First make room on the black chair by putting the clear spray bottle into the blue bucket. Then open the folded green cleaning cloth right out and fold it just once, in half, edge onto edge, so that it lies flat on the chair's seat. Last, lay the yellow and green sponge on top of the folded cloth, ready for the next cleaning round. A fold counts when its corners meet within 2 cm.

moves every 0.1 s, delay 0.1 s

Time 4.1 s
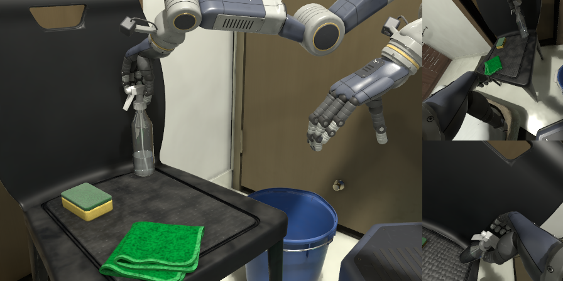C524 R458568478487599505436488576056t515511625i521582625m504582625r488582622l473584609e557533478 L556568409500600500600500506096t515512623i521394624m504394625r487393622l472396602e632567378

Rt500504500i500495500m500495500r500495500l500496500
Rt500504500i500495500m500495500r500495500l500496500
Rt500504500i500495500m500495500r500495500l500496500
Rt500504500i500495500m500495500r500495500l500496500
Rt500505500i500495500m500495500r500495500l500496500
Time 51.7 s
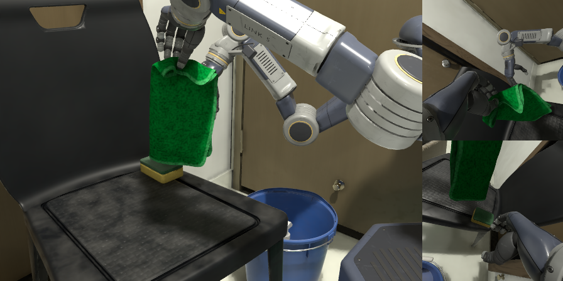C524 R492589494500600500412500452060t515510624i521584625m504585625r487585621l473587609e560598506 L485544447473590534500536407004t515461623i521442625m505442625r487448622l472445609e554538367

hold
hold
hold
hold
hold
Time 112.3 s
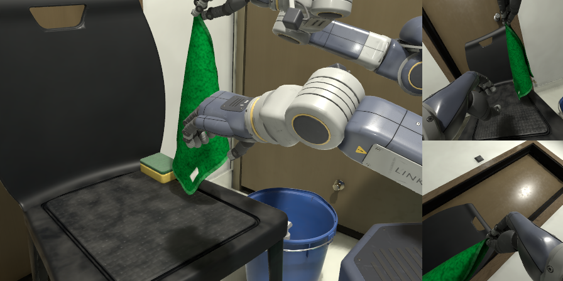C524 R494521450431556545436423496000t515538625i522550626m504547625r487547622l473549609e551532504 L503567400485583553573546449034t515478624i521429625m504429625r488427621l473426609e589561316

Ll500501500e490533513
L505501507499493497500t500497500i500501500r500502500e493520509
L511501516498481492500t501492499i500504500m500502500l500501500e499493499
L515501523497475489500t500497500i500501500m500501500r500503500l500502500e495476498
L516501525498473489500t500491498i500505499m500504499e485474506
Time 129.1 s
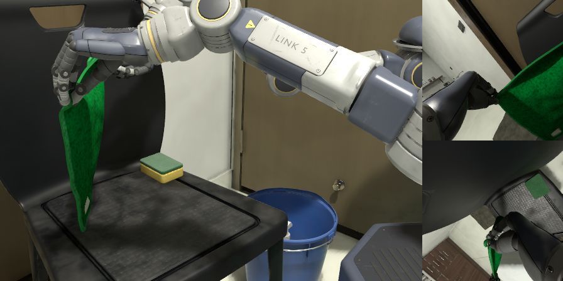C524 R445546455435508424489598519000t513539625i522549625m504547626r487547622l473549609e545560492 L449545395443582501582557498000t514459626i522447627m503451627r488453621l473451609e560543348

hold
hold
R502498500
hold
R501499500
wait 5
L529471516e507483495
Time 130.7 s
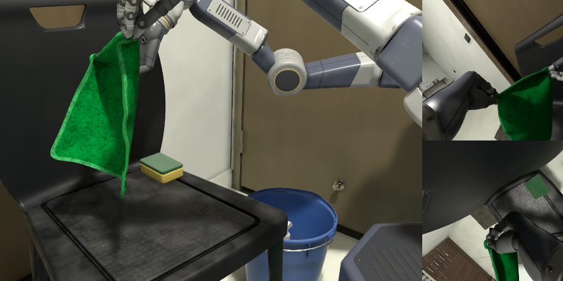C524 R445545455435508424489598519000t513539625i522549625m504547626r487547622l473549609e545560492 L471522407442582501582558498000t514459626i522447627m503451627r488453621l473451609e563532348

hold
hold
hold
hold
hold
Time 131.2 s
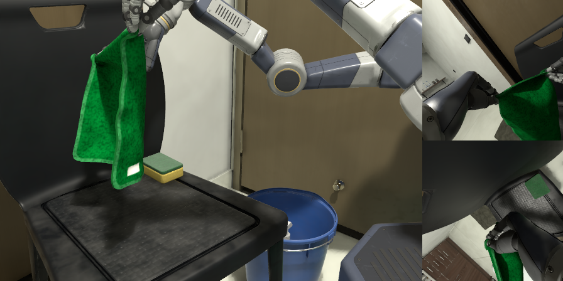C524 R445545455435508424489598519000t513539625i522549625m504547626r487547622l473549609e545560492 L472522408443582501582557498000t514459626i522447627m503451627r488453621l473451609e563532349

hold
hold
hold
hold
hold
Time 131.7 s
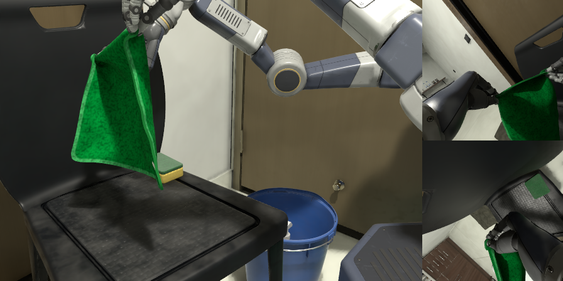C524 R445546455435508424489598519000t513539625i522549625m504547626r487547622l473549609e545560492 L472522408443582501582557498000t514459626i522447627m503451627r488453621l473451609e563532349

hold
hold
hold
hold
hold
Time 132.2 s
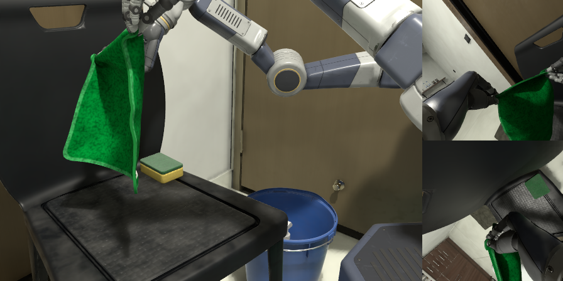C524 R445546455435508424489598519000t513539625i522549625m504547626r487547622l473549609e545560492 L472522408443582501582557498000t514459626i522447627m503451627r488453621l473451609e563532349

hold
hold
hold
hold
hold
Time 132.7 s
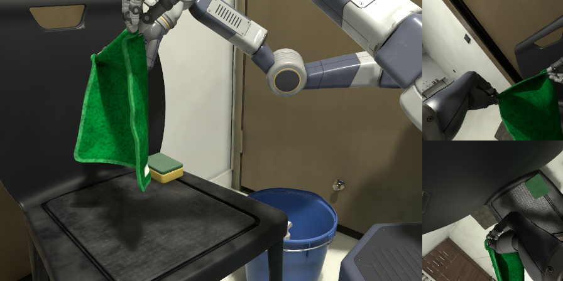C524 R445546455435508424489598519000t513539625i522549625m504547626r487547622l473549609e545560492 L472522408443582501582557498000t514459626i522447627m503451627r488453621l473451609e563532349

hold
hold
hold
hold
hold
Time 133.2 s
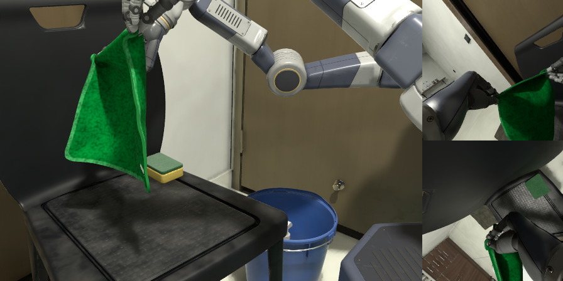C524 R445546455435508424489598519000t513539625i522549625m504547626r487547622l473549609e545560492 L472522408443582501582557498000t514459626i522447627m503451627r488453621l473451609e563532349

hold
hold
hold
hold
hold
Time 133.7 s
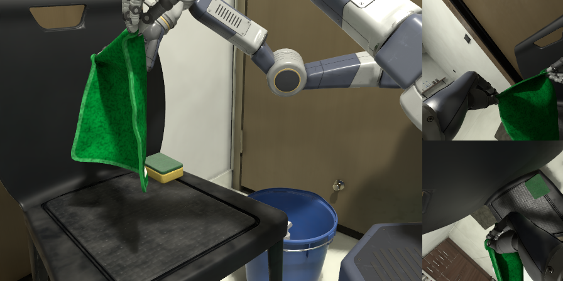C524 R445546455435508424489598519000t513539625i522549625m504547626r487547622l473549609e545560492 L472522408443582501582557498000t514459626i522447627m503451627r488453621l473451609e563532349

hold
hold
hold
hold
hold
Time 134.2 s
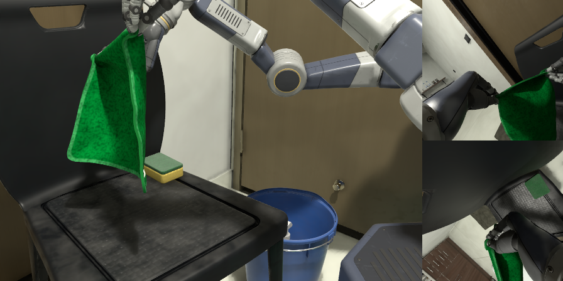C524 R445546455435508424489598519000t513539625i522549625m504547626r487547622l473549609e545560492 L472522408443582501582557498000t514459626i522447627m503451627r488453621l473451609e563532349

hold
hold
hold
hold
hold
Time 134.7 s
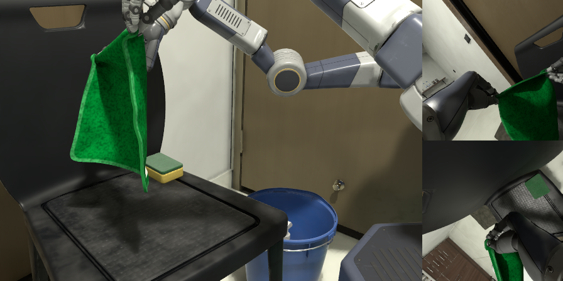C524 R445546455435508424489598519000t513539625i522549625m504547626r487547622l473549609e545560492 L472522408443582501582557498000t514459626i522447627m503451627r488453621l473451609e563532349

hold
hold
hold
hold
hold
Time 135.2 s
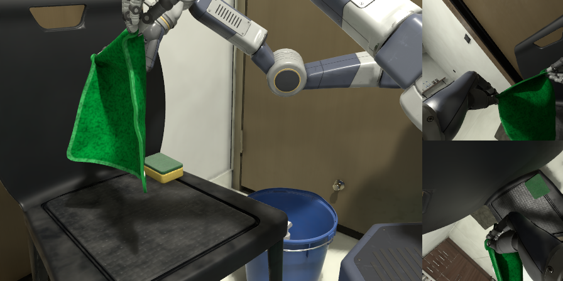C524 R445546455435508424489598519000t513539625i522549625m504547626r487547622l473549609e545560492 L472522408443582501582557498000t514459626i522447627m503451627r488453621l473451609e563532349

hold
hold
hold
hold
hold
R505503501 L501499503
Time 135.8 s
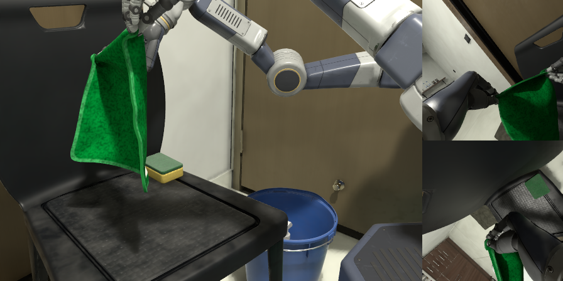C524 R445546455435508424489598519000t513539625i522549625m504547626r487547622l473549609e545560492 L472522408443582501582557498000t514459626i522447627m503451627r488453621l473451609e563532349

R510507503501499500500 L501499505500499500500
R517513506503498500500 L500498510500497500500
R524519507505497500500e506529514 L499497515500495501500e491500520
R531525507506496500500 L498497520500493501500e487502529
R535529505507495499500 L497497524500492500500
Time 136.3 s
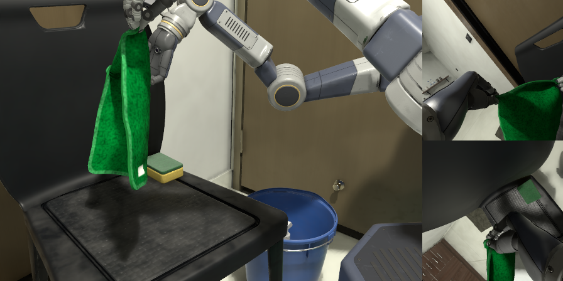C524 R454553458438512423489596524000t513539625i522549625m504547626r487547622l473549609e546570496 L471521413443582497582558503000t514459626i522447626m503451627r488453621l473451609e561531354

R538530501508495499500 L496497527500491500500
R538528497508495500500 L496497527500491500500
R534524493508495500500 L496498525500492500500
R528520490507496499500 L496498521500493501500
R520513491505497499500 L498498515500495501500
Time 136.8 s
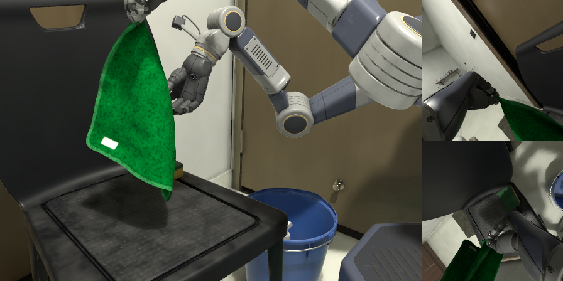C524 R473569457444524420487592537000t513539625i522549625m504547626r487547622l473549609e553589500 L469520427444582489581557516000t514459626i522447626m503451627r488453621l473451609e557529375

R512507494503498500500m501495497 L499499509
R506503496t503513495i499496498m500501498r500505500l499504501 L500499503500499500500
Rt502499498i500510501m500512500r500510500l498510501 L501499500
Rt502489499i500517501m500514500r499522502l499516501
Rt502487500i499517500m500516500r500516500l501516500
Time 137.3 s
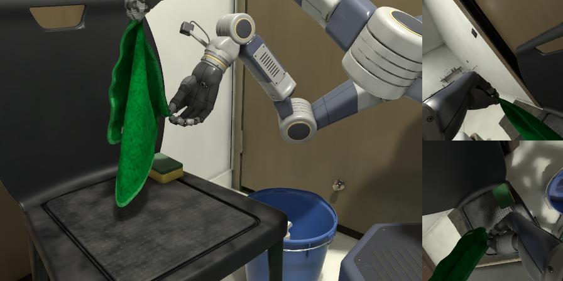C524 R478572454446527420486591540001t514539624i521554626m504555625r487554622l471556610e555593500 L468520430445582486580557519000t514459626i522447626m503451627r488453621l473451609e557528383

Ri499511499r501508499
Ri500504499r501502499
Rt500499500
R501498501
R506496508i500499500
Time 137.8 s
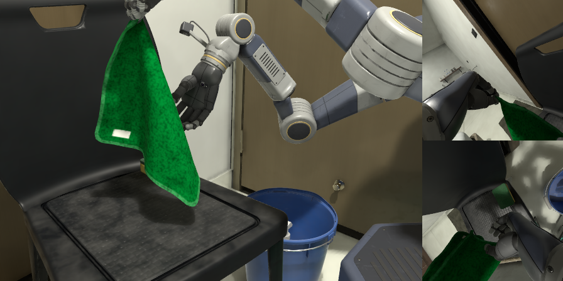C524 R478572454446527420486591540027t515526624i521568625m504568625r488568622l473570610e555593500 L468520430444582486580557519000t514459626i522447626m503451627r488453621l473451609e557528382

R511494515501500500500
R515495516506500504500e505503513
R517497513512499509500
R515501506518499513500
R512505498522500515500
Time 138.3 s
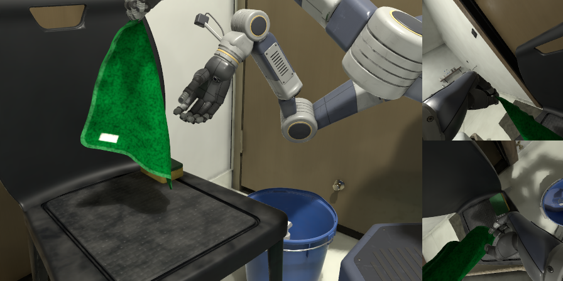C524 R485571461444532424478583551026t515526624i521567625m504568625r488568622l473570610e557595505 L468520430445582486580557519000t514459626i522447626m503451627r488453621l473451609e557528382

R510507494523500517500
R510507493523500517500e510510508
R511507493523500517500e510509509
R511507493523500517500e510510507
R510507493523500517500e511510507
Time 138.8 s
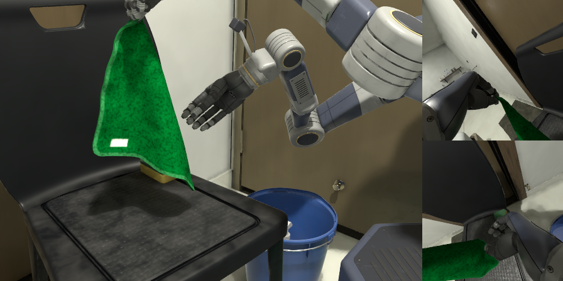C524 R490575459432543441457542580026t515526624i521567625m504568625r488568622l473570610e563600509 L468520430445582486580557519000t514459626i522447626m503451627r488453621l473451609e557528382

R510507493522500516500e511509507
R509506495519500513500e509508506
R506505496514500510500e507506505
R503503497507500506500
R502500499 L501499500
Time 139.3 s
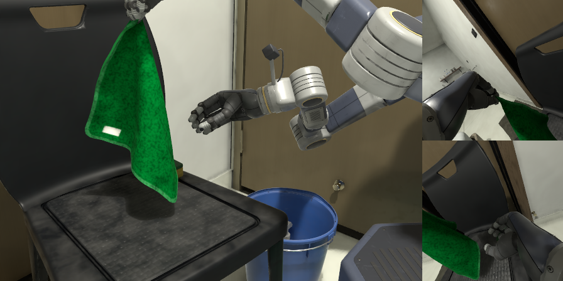C524 R494579457421543457452501588026t515526624i521567625m504568625r488568622l473570610e568604512 L468520430445582486580557519000t514459626i522447626m503451627r488453621l473451609e557528382

R501499500
hold
hold
hold
hold
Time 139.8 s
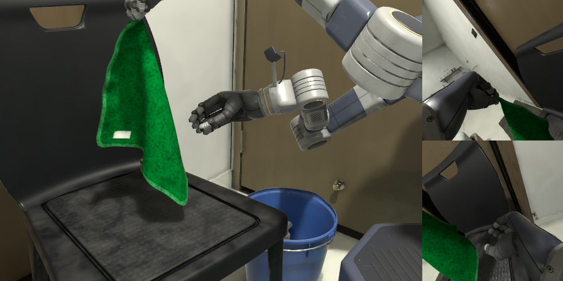C524 R494579457421543456452500588026t515526624i521567625m504568625r488568622l473570610e568605513 L468520430444582486580557519000t514459626i522447626m503451627r488453621l473451609e557528383

hold
hold
hold
hold
hold
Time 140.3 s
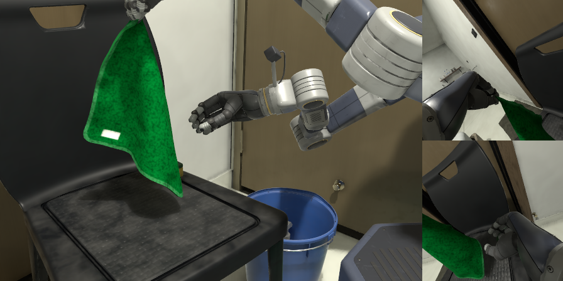C524 R494579457421543456452500588026t515526624i521567625m504568625r488568622l473570610e568605513 L468520430445582486580557519000t514459626i522447626m503451627r488453621l473451609e557528383

hold
hold
hold
hold
hold
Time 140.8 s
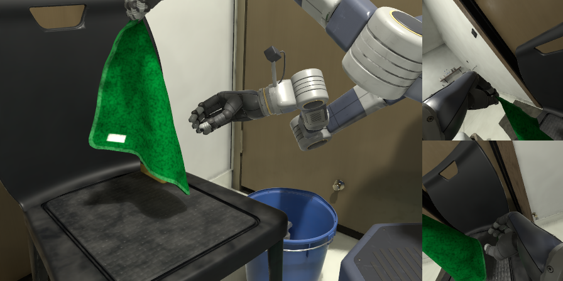C524 R494579457421543456452500588026t515526624i521567625m504568625r488568622l473570610e568605513 L468520430445582486580557519000t514459626i522447626m503451627r488453621l473451609e557528383

hold
hold
hold
hold
hold
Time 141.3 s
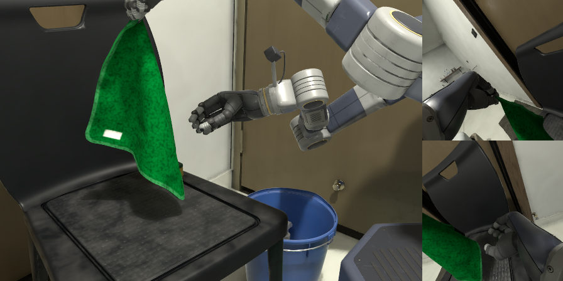C524 R494579457421543456452500588026t515526624i521567625m504568625r488568622l473570610e568605513 L468520430445582486580557519000t514459626i522447626m503451627r488453621l473451609e557528383

hold
hold
hold
hold
hold
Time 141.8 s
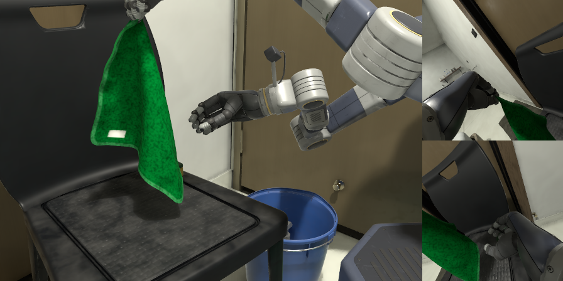C524 R494579457421543456452500588026t515526624i521567625m504568625r488568622l473570610e568605513 L468520430445582486580557519000t514459626i522447626m503451627r488453621l473451609e557528383

hold
hold
hold
hold
hold
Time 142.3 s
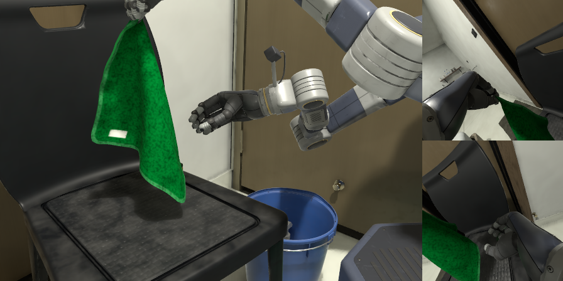C524 R494579457421543456452500588026t515526624i521567625m504568625r488568622l473570610e568605513 L468520430445582486580557519000t514459626i522447626m503451627r488453621l473451609e557528383

hold
hold
hold
hold
hold
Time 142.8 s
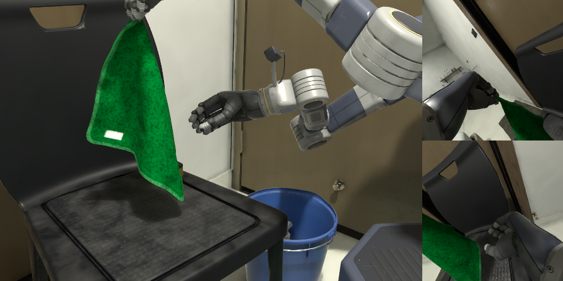C524 R494579457421543456452500588026t515526624i521567625m504568625r488568622l473570610e568605513 L468520430445582486580557519000t514459626i522447626m503451627r488453621l473451609e557528383

hold
hold
hold
hold
hold
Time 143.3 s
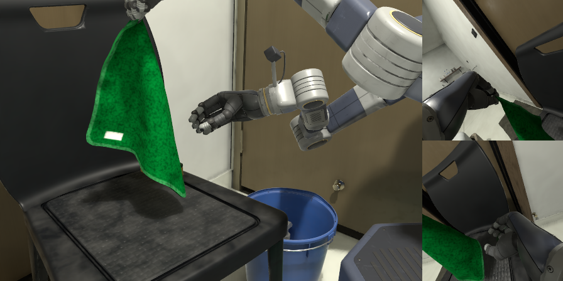C524 R494579457421543456452500588026t515526624i521567625m504568625r488568622l473570610e568605513 L468520430445582486580557519000t514459626i522447626m503451627r488453621l473451609e557528383

hold
hold
hold
hold
hold
hold
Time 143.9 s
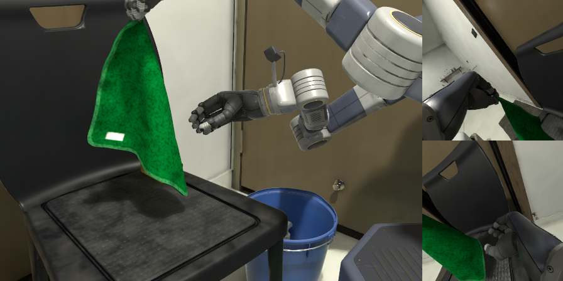C524 R494579457421543456452500588026t515526624i521567625m504568625r488568622l473570610e568605513 L468520430445582486580557519000t514459626i522447626m503451627r488453621l473451609e557528383

hold
hold
hold
hold
hold
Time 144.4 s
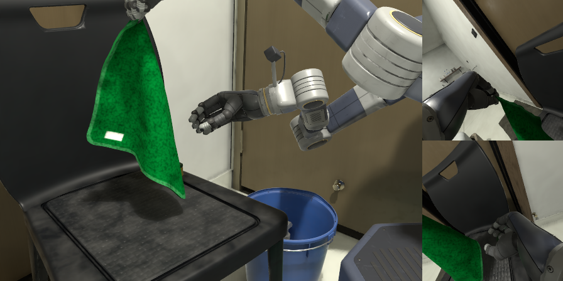C524 R494579457421543456452500588026t515526624i521567625m504568625r488568622l473570610e568605513 L468520430445582486580557519000t514459626i522447626m503451627r488453621l473451609e557528383

hold
hold
hold
hold
hold
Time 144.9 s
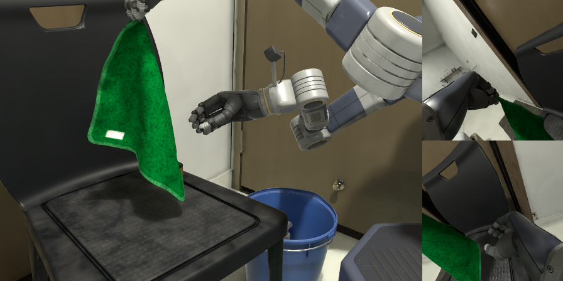C524 R494579457421543456452500588026t515526624i521567625m504568625r488568622l473570610e568605513 L468520430445582486580557519000t514459626i522447626m503451627r488453621l473451609e557528383

hold
hold
hold
hold
hold
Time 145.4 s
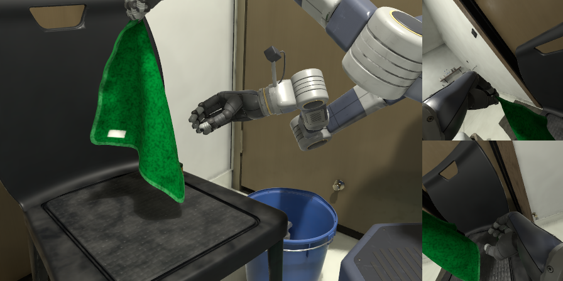C524 R494579457421543456452500588026t515526624i521567625m504568625r488568622l473570610e568605513 L468520430445582486580557519000t514459626i522447626m503451627r488453621l473451609e557528383

hold
R500499501500498500500t500497500i500503500m500503500r500503500l500503500 L501499499500502500500
R500499503500497500500 L502499498500504500500
R499499506500494500500 L503500497500508500500
R498498509500491500500i500501500 L504500496500511500500
R497498512500488501500 L505499496500514500500e501505472
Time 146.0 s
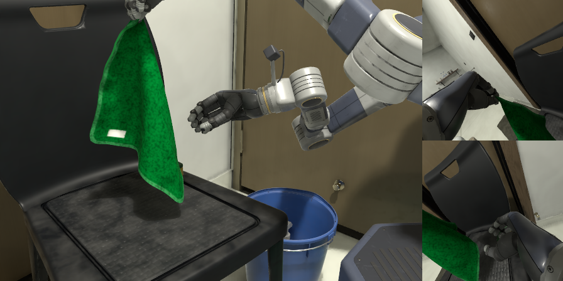C524 R493579458423543452447500585032t515524624i521570625m504570625r488571622l473572610e571606515 L468520430444582490581557513000t514459626i522447626m503451627r488453621l473451609e556529378

R496498513499486501500 L506499495500517500500e502507468
R496499512499486500500 L506499495501518500500e502511470
R495499511500486500500e517498521 L506499495501518500500e502513474
R494499511500485501500e516495521 L506499495500518500500e502513477
R494499510499485501500 L506499494500518500500
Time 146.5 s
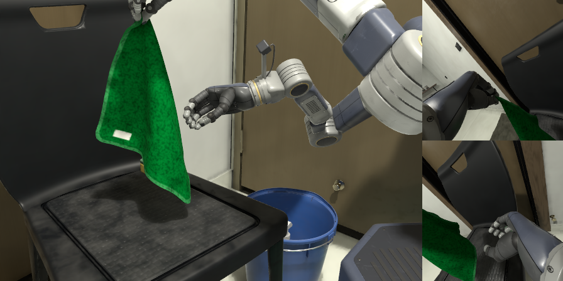C524 R491579464438542434428501569032t515523624i521570625m504571625r488571622l473572610e581607526 L471520428444582508581557488000t514459626i522447627m503451627r488453621l473451609e557533363

R494499508499486500500 L505499495500518500500
R494499506499486500500 L505500495500518500500
R493501505499486500500 L505500495501517500500
R492502505499486501500 L505501495501518500500
R492502504499486501500e500486512 L505501495500518500500
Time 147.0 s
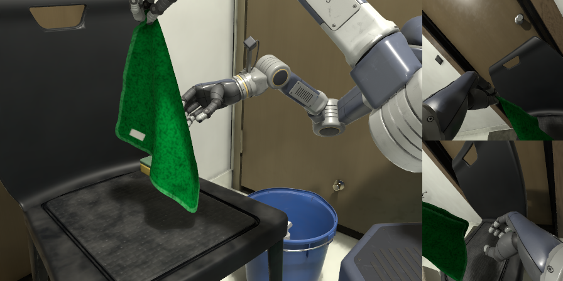C524 R488579468458540419411501546032t515523624i521570625m504571625r488571622l473572610e586603535 L474520426449582527572557461000t514459626i522447627m503451627r488453621l473451609e557541354

R491502504500486500500 L505501495500518500500
R491503504500485500500 L505502496500518500500
R490504502499485500500 L505504496500517500500
R488506500499485501500 L505508497500517500500
R488508497499485501500 L504512497500516500500
